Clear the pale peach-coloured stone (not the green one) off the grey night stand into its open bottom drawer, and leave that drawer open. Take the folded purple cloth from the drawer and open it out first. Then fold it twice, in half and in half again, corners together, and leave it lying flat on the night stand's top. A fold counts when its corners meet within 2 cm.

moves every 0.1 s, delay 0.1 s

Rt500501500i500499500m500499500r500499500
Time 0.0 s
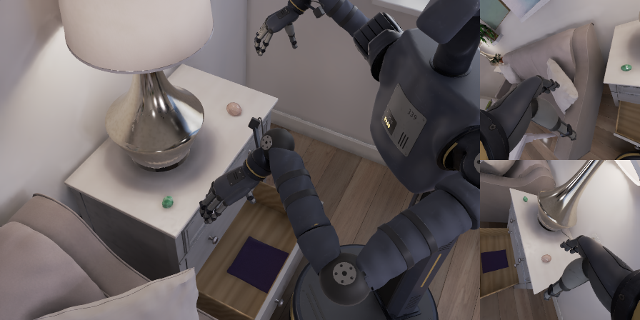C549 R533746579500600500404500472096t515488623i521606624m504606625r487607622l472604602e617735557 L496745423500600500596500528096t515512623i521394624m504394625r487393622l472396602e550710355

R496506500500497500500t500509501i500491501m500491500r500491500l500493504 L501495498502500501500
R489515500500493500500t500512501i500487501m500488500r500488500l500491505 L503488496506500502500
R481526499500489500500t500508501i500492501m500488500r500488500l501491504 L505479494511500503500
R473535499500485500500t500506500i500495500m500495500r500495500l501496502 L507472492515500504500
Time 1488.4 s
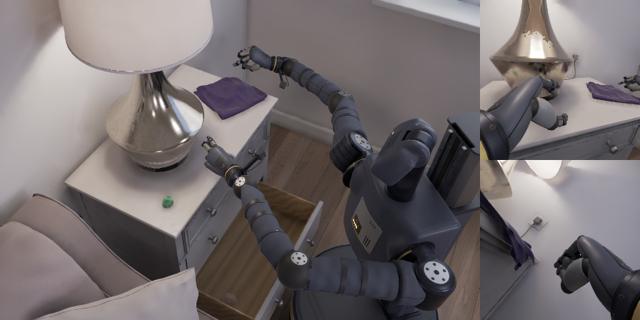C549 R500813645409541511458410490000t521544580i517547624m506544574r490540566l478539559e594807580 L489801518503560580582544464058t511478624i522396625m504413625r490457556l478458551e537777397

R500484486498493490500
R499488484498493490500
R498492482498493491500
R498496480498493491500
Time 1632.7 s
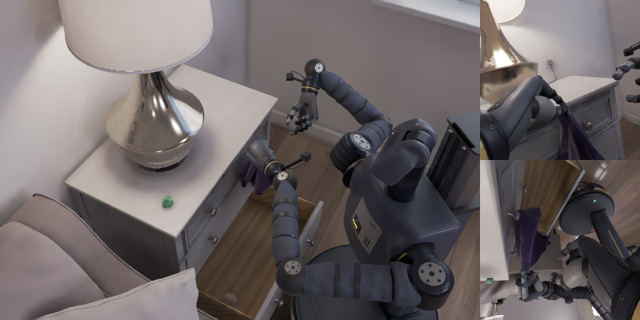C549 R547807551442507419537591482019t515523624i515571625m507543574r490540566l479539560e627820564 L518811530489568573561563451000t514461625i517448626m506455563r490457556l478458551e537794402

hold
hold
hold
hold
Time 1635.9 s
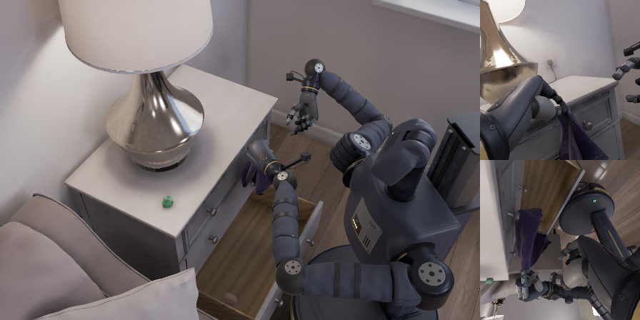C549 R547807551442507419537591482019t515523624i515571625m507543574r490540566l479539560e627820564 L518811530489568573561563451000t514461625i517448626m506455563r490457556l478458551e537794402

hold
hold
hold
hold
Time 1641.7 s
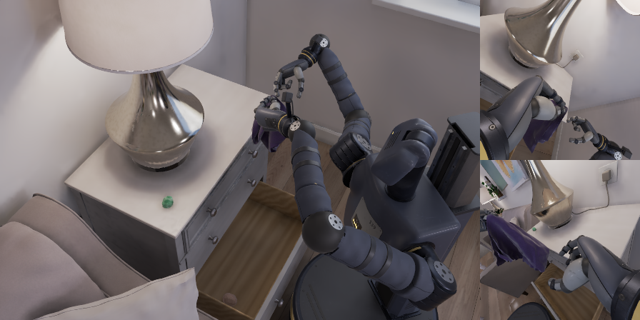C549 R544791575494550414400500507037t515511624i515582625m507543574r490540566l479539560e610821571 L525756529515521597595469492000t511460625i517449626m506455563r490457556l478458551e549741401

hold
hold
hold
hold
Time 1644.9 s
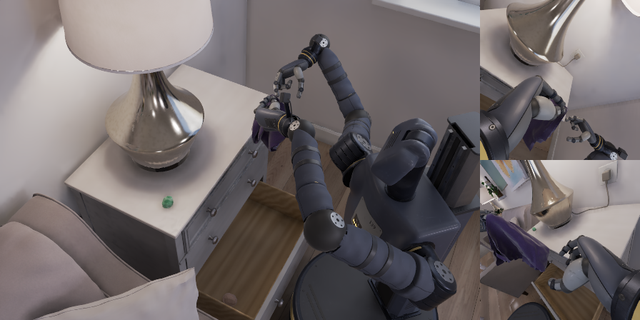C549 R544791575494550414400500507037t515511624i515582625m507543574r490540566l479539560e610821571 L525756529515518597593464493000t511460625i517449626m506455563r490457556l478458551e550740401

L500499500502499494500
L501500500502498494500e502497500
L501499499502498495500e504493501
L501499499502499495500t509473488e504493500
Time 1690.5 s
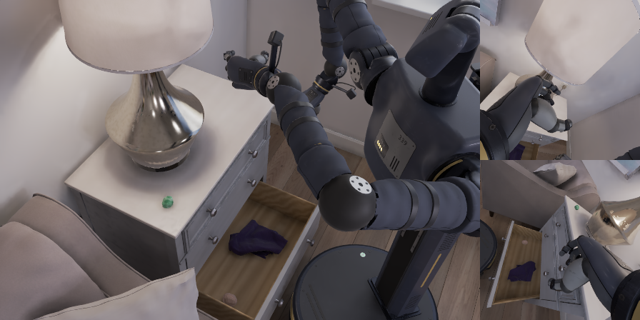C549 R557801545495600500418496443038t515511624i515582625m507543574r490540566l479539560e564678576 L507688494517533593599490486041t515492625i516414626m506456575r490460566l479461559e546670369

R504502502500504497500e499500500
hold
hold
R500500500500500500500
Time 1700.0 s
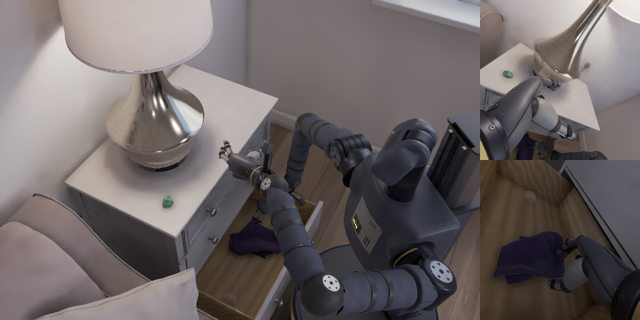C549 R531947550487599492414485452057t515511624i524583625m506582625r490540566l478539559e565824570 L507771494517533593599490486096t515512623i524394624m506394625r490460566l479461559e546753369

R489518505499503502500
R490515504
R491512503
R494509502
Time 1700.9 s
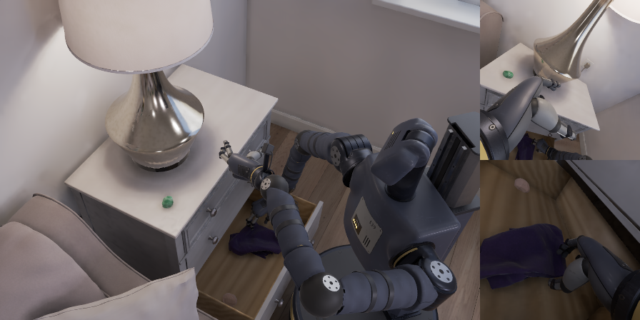C549 R525956553485598492413483455057t515511624i524583625m506582625r490540566l478539559e565837561 L507771494517533593599490486096t515512623i524394624m506394625r490460566l479461559e546753369

R499506500
R499507500
R499506501
R499506500
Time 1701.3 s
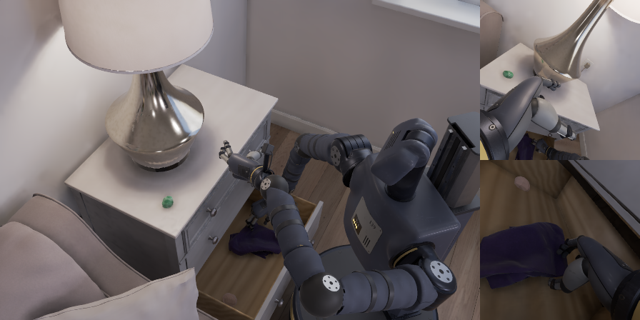C549 R524958553485598492412483455057t515511624i524583625m506582625r490540566l478539559e565839558 L507771494517533593599490486096t515512623i524394624m506394625r490460566l479461559e546753369

R499506500501501500500
hold
R501502500500500500500
hold
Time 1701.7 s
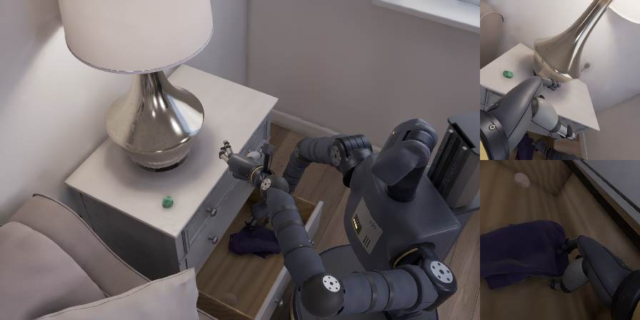C549 R524960553485599492412483455057t515511624i524583625m506582625r490540566l478539559e565842556 L507771493517533593599490486096t515512623i524394624m506394625r490460566l479461559e546753369

hold
R501501501
R501502501
hold
R502503501
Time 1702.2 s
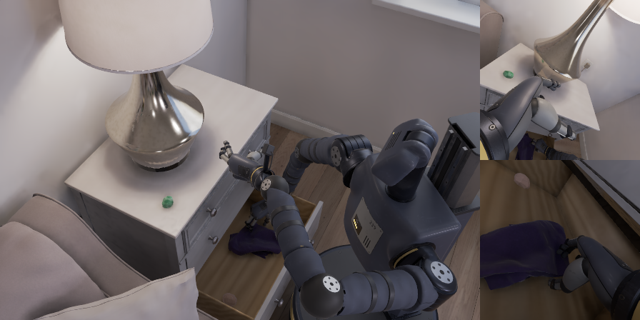C549 R524960553484598492412482455057t515511624i524583625m506582625r490540566l478539559e565842555 L507771493517533593599490486096t515512623i524394624m506394625r490460566l479461559e546753369

hold
R502504500 L499501502
hold
hold
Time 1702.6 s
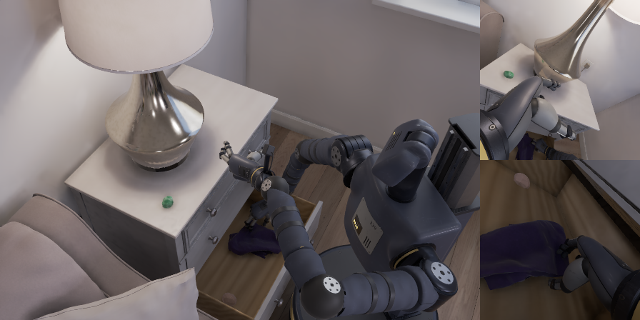C549 R523960553484598493412482455057t515511624i524583625m506582625r490540566l478539559e565843555 L507771493517533593599491486096t515512623i524394624m506394625r490460566l479461559e546753369

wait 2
R504505499
hold
R504506499
hold
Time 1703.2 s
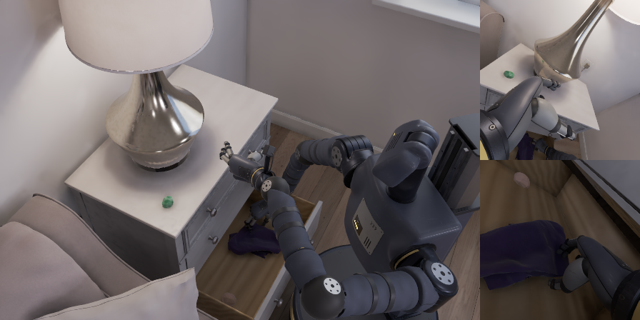C549 R523960553484598493412482455057t515511624i524583625m506582625r490540566l478539559e565843554 L507770492517532593599491486096t515512623i524394624m506394625r490460566l479461559e546753369

hold
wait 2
R505507499
R505508499
R500504500499500500500
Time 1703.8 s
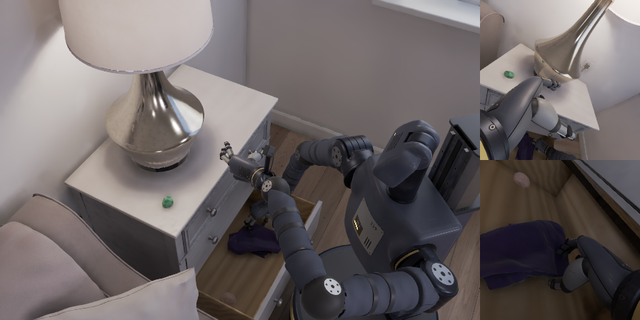C549 R522960553483598493412482455057t515511624i524583625m506582625r490540566l478539559e565844554 L507770492517532593599491486096t515512623i524394624m506394625r490460566l479461559e546753369

hold
R502504499499500499500
hold
R505505498
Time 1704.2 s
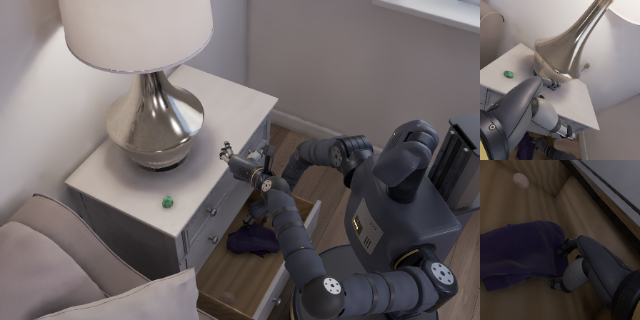C549 R521960554482598493412481456057t515511624i524583625m506582625r490540566l478539559e565844554 L507771493517532593599491486096t515512623i524394624m506394625r490460566l479461559e546753369

R500502500500500500500
R498499498
R498497495
R497494495 L500500500
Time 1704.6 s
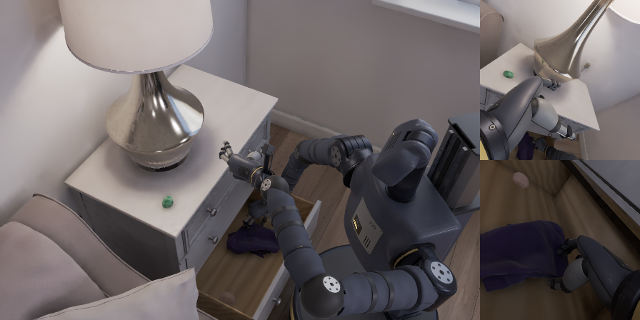C549 R521960553483598493412481456057t515511624i524583625m506582625r490540566l478539559e565843555 L507771494517533593598490486096t515512623i524394624m506394625r490460566l479461559e546753369

R498495496
L500501499
hold
hold
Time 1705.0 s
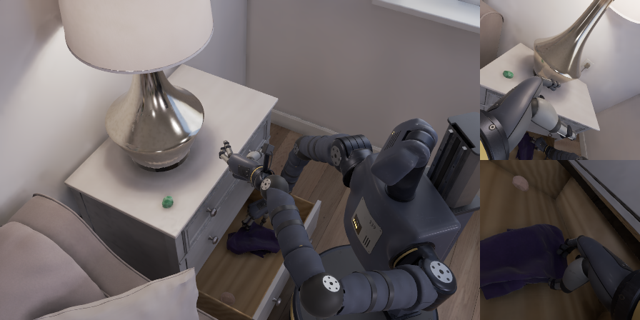C549 R520959552483598493412481455057t515511624i524583625m506582625r490540566l478539559e564840557 L507771493517533593599490486096t515512623i524394624m506394625r490460566l479461559e546753369

R502497501500498499500
R504494501501496498500
R505493501501495498500
R505494500501494498500
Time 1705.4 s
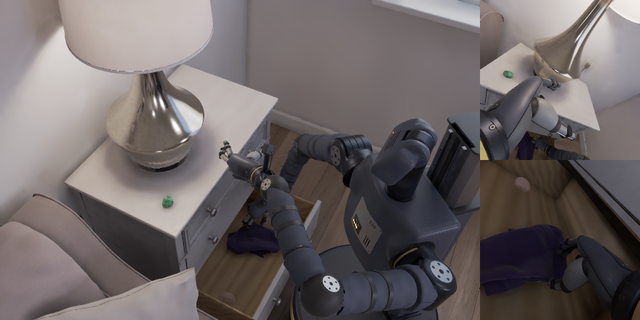C549 R521957552484598493414483453057t515511624i524583625m506582625r490540566l478539559e564838559 L507771493517533593599490486096t515512623i524394624m506394625r490460566l479461559e546753369

R504494501501494498500
R504494500501495497500
R505494501501495497500
R505494501501494498500
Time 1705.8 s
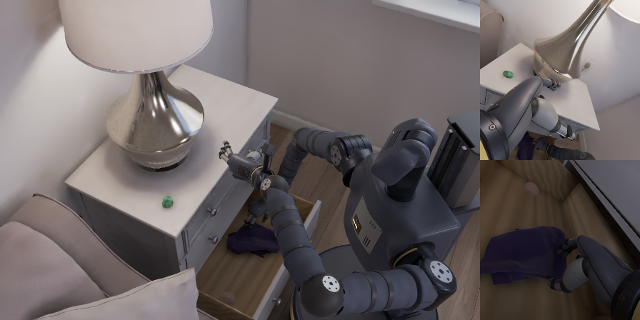C549 R523954552488599494417487445057t515511624i524583625m506582625r490540566l478539559e562834562 L507771493517533593599490486096t515512623i524394624m506394625r490460566l479461559e546753369

R504494501501494498500
R504495500501495498500
R503496500501495498500
R502499500501495498500
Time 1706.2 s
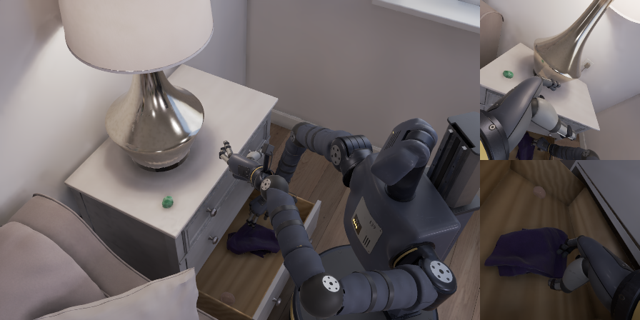C549 R525952553492600495422490438057t515511624i524583625m506582625r490540566l478539559e561830564 L507771493517533593599490486096t515512623i524394624m506394625r490460566l479461559e546753369

R501501501500496499500
R500501500500496499500
R500501500501495499500
R501502500501495500500
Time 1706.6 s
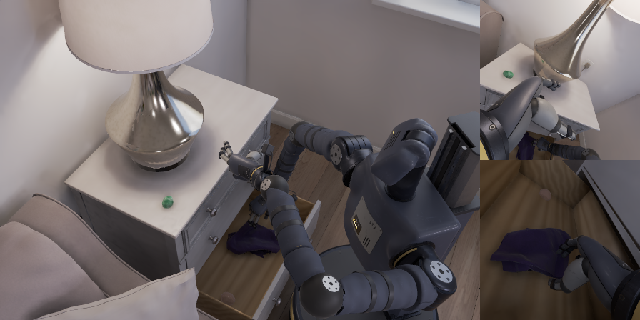C549 R526952553494600495426492433057t515511624i524583625m506582625r490540566l478539559e560830564 L507771494517533593599490486096t515512623i524394624m506394625r490460566l479461559e546753369

R500502499500496500500
R500502499500496499500
R500502500501496499500
R501502500501495499500
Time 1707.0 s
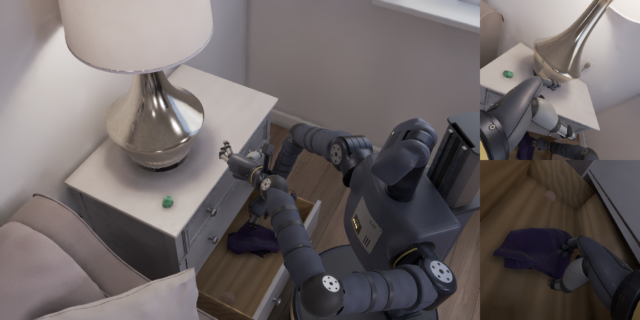C549 R526952553495600495431493428057t515511624i524583625m506582625r490540566l478539559e558831563 L507771493517533593599490486096t515512623i524394624m506394625r490460566l479461559e546753369

R501502500501495499500 L500500500
R500501500501496500500
R500501500501496500500
R500502500500496499500
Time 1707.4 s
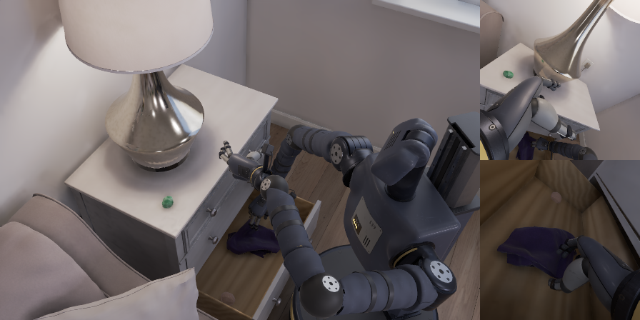C549 R526953553497600497436495423057t515511624i524583625m506582625r490540566l478539559e557831562 L507771493517533593599490486096t515512623i524394624m506394625r490460566l479461559e546753369

R500502500500496499500
R500501500501497500500
R500500500501498500500
R500500500
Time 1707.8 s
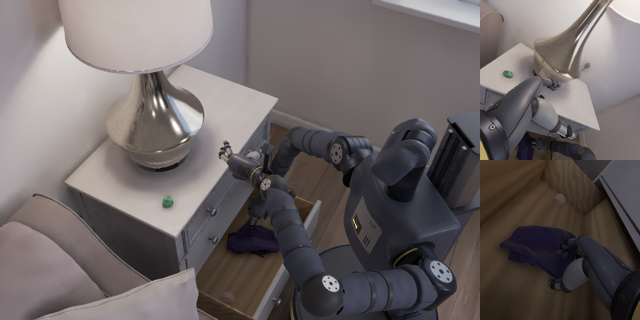C549 R526954553498600497441496420057t515511624i524583625m506582625r490540566l478539559e556832561 L507771494517533593599490486096t515512623i524394624m506394625r490460566l479461559e546753369

hold
hold
R501501500
R501504500
R500505500
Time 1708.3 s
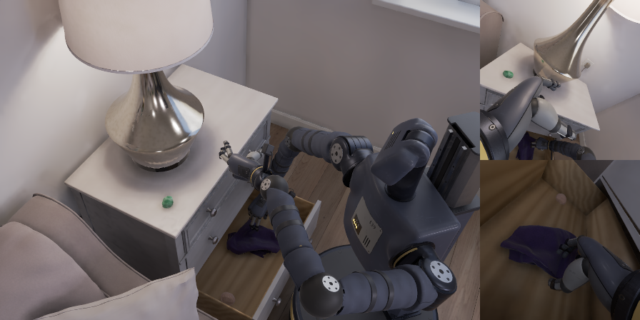C549 R526954553498600497441497419057t515511624i524583625m506582625r490540566l478539559e556832560 L507771494517533593599490486096t515512623i524394624m506394625r490460566l479461559e546753369

R500505500
R500506500
R500506500
R500506500
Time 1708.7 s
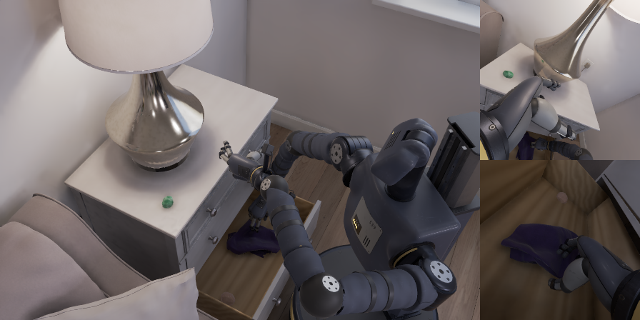C549 R526957553498600497441497419057t515511624i524583625m506582625r490540566l478539559e557836558 L507771494517533593599490486096t515512623i524394624m506394625r490460566l479461559e546753369

R500505500
R500505500
R500506500
R500506500
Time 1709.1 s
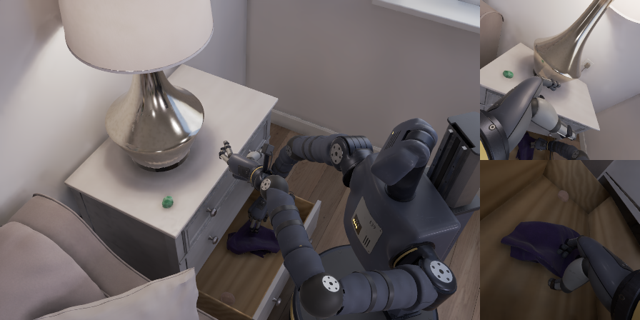C549 R526959553498600497441496419057t515511624i524583625m506582625r490540566l478539559e557839555 L507771494517533593599490486096t515512623i524394624m506394625r490460566l479461559e546753369

R500505499
R500505500500500500500
R500505500
R500503500
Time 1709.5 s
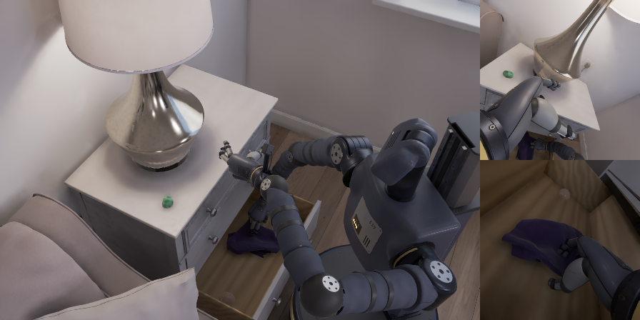C549 R526962553498600497441497419057t515511624i524583625m506582625r490540566l478539559e558843551 L507771494517533593599490486096t515512623i524394624m506394625r490460566l479461559e546753369

hold
hold
hold
R500501500
hold
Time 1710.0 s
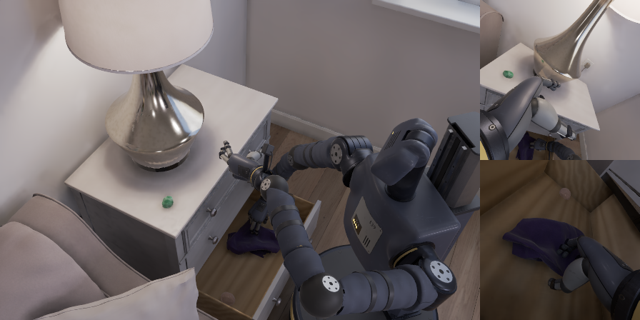C549 R526962553498600497441496419057t515511624i524583625m506582625r490540566l478539559e559845550 L507771494517533593599490486096t515512623i524394624m506394625r490460566l479461559e546753369

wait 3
Rm501501500
R500501500
hold
R500501500
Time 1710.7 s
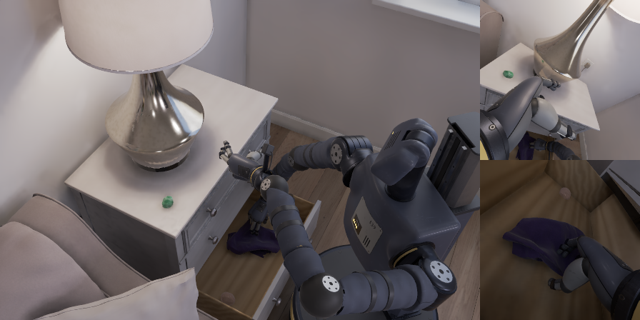C549 R526963553498600497441496419058t515511624i524583625m507583625r490540566l478539559e559846549 L507771493517533593599490486096t515512623i524394624m506394625r490460566l479461559e546753369

Rm500501500
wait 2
Rt500506500i500495500m499495500
hold
Ri500495500m500495500
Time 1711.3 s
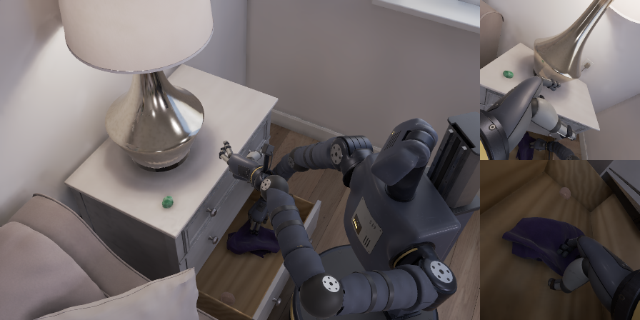C549 R526963553498600497441497419057t515511624i524582625m507582625r490540566l478539559e559846548 L507771493517533593599490486096t515512623i524394624m506394625r490460566l479461559e546753369

Rt500505500i500495500m500495500
Ri500495500m500495500
Rt500504500i500495500m500495500
Rt500505500i500495500m500495500
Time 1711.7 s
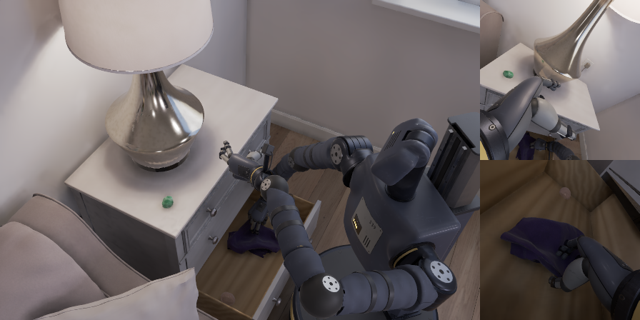C549 R526963553498600497441497419046t515515624i524576626m506576625r490540566l478539559e559846548 L507771493517533593599490486096t515512623i524394624m506394625r490460566l479461559e546753369

Ri500494500m500495500
Rt500505500i500494500m500495500
Rt500505500i500494500m500495500
Rt500505500i500494500m500495500
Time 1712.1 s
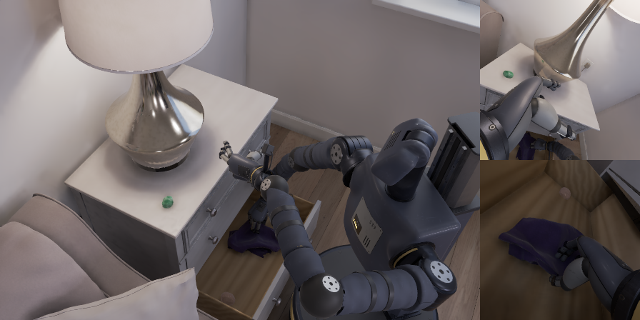C549 R526963553498600497441496419037t515518624i524570626m506570625r490540566l478539559e559846548 L507771493517533593599490486096t515512623i524394624m506394625r490460566l479461559e546753369

Rt500505500i500494500m500495500
Rt500505500i500493500m500495500
Rt500506499i500493499m500495500
Rt500506500i500493499m500495500
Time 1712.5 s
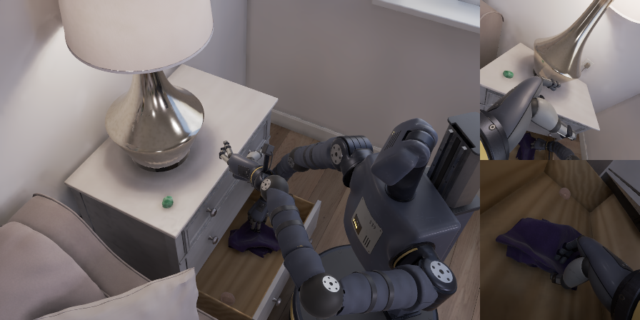C549 R526963553498600497441496419025t515524625i524563626m506563625r490540566l478539559e559846548 L507771493517533593599490486096t515512623i524394624m506394625r490460566l479461559e546753369

Rt500505500i500493499m500495500
Rt500504500i500495500m500496500
Rt500505500i500495500m500496500
R501502501t500505500i500495500m500496500
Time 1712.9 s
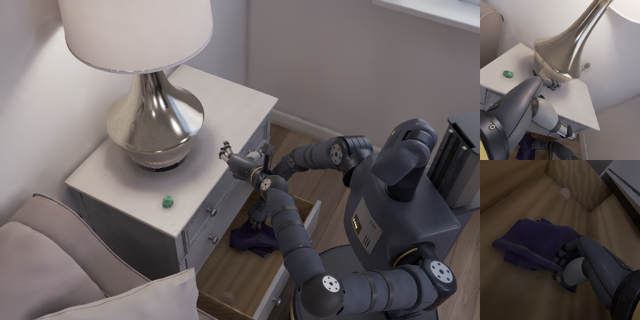C549 R526963553498600497441496419013t515529625i524556625m506557625r490540566l478539559e559846548 L507771493517533593599490486096t515512623i524394624m506394625r490460566l479461559e546753369

Rt500506500i500494500m500496500
Rt500506499m500495500
R502502500t500507500i499499499m500495500
Rm500495500
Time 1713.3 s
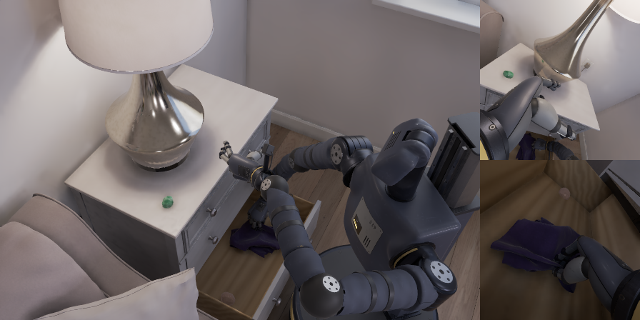C549 R526963553497600497441496419002t515535625i525552626m506552625r490540566l478539559e559846548 L507771493517533593599490486096t515512623i524394624m506394625r490460566l479461559e546753369

Rt500506500m500495500
R501501500i499497499m500498499
Rt502518494i498490497m499492496r500500499l501500499
Rt503531486i496484494m498486492r500500497l501500497
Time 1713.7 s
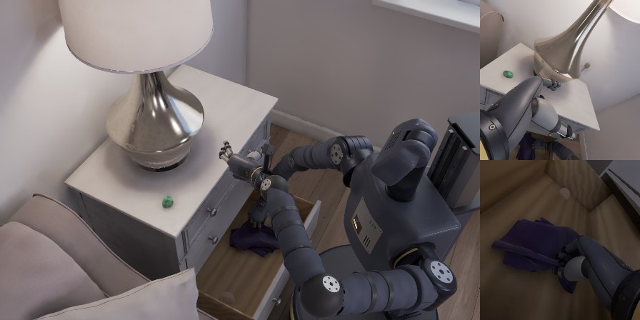C549 R526962553498600497441496419000t515536626i524553626m507550626r490540566l478539559e559845549 L507771493517533593599490486096t515512623i524394624m506394625r490460566l479461559e546753369

Rt505537481i495481492m497482489
Rr500500497l501500497
Rr500500497l501500498
Rt505537481l500500498
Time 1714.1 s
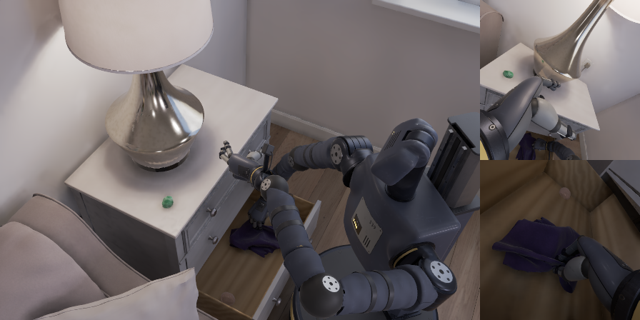C549 R526963553498600497441496419000t515538625i523550626m507550626r490540563l479539556e559845549 L507771493517533593599490486096t515512623i524394624m506394625r490460566l479461559e546753369

Rr500500497l500500498
Ri496482491l500500498
Rr500501497l500501498
Rl500501498
hold
Rr500501499l500501499
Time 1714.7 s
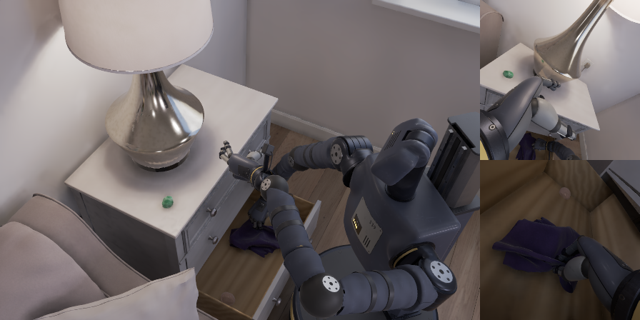C549 R526963553498600497441496419000t515538625i523550626m507550626r490541558l479540552e559845549 L507771493517533593599490486096t515512623i524394624m506394625r490460566l479461559e546753369

hold
Rl500501499
Rr499501499
hold
Rr500501499
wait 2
R502495498
R503488497
R501483498
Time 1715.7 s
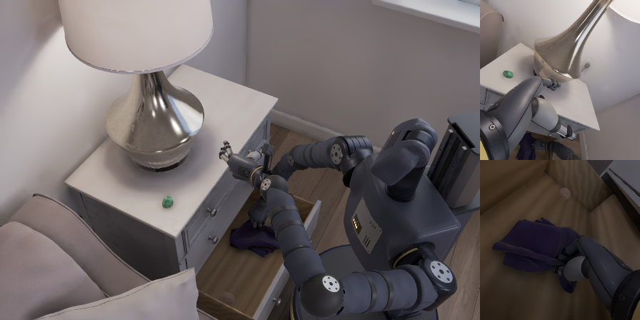C549 R527962553498600497441497419000t515538625i523550626m507550626r490543556l478542551e559843551 L507771493517533593599490486096t515512623i524394624m506394625r490460566l479461559e546753369

R502482497
R503480495
R504478493500500499500
R504475492500501499500
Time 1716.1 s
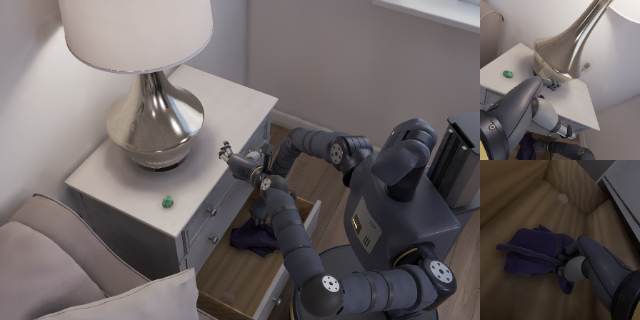C549 R528954551498600498441497419000t515538625i523550626m507550626r490543556l478542551e557832561 L507771494517533593599490486096t515512623i524394624m506394625r490460566l479461559e546753369

R504474491500502499500
R505474490500502499500
R505475489501502499500
R505474490
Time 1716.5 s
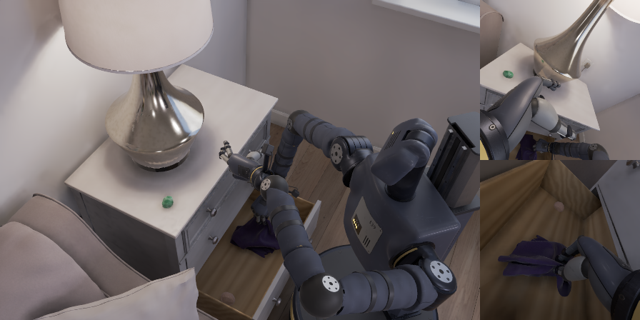C549 R529943547499600498439498421000t515538625i523550626m507550626r490543556l478542551e558818570 L507771494517533593599490486096t515512623i524394624m506394625r490460566l479461559e546753369

R505473491500502499500
R504472491500503499500
R503472492500503500500
R502470493500504500500
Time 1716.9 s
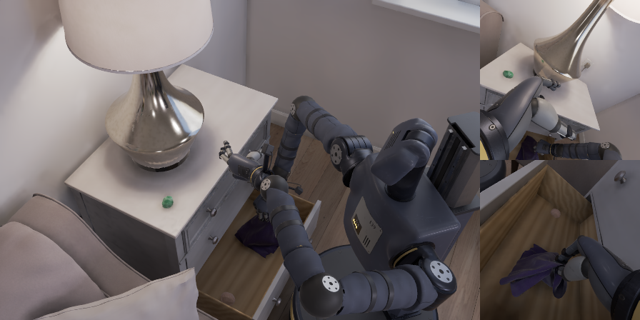C549 R532931543500600500437500423000t515538625i523550626m507550626r490543556l478542551e560807575 L507771494517533593599490486096t515512623i524394624m506394625r490460566l479461559e546753369

R502469494500505500500
R502469494500505500500
R502468494499505500500
R502468495499506500500
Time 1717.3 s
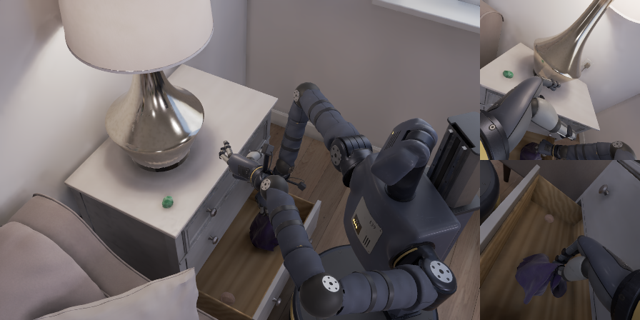C549 R532917540500600500431500427000t515538625i523550626m507550626r490543556l478542551e562794579 L507771494517533593599490486096t515512623i524394624m506394625r490460566l479461559e546753369

R501470495500505500500
R501474495500504500500
R501480496500504500500
R501489498
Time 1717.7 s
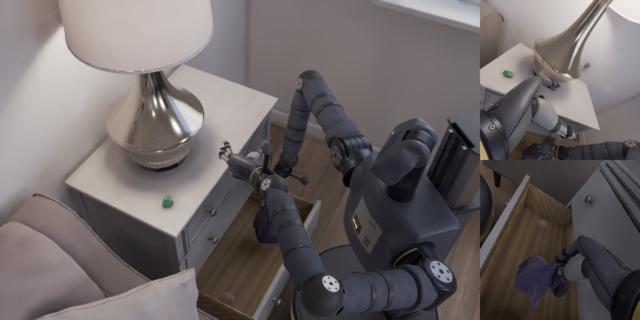C549 R533904538500600500426500433000t515538625i523550626m507550626r490543556l478542551e564782580 L507771493517533593599490486096t515512623i524394624m506394625r490460566l479461559e546753369

hold
hold
hold
hold
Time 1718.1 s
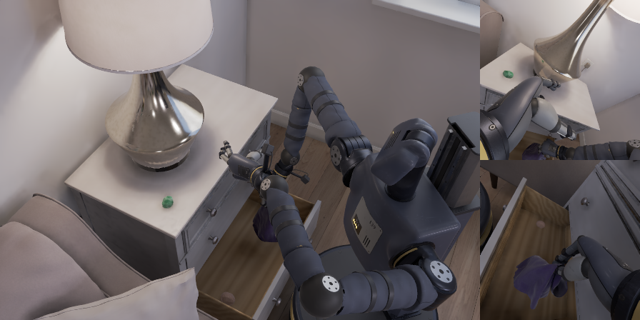C549 R533902538500600500425500434000t515538625i523550626m507550626r490543556l478542551e564780580 L507771494517533593599490486096t515512623i524394624m506394625r490460566l479461559e546753369

hold
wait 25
R500497500 L500497500
R500494500e502495501 L500494500e500494500
R500490499e502492501 L500490500e500490500
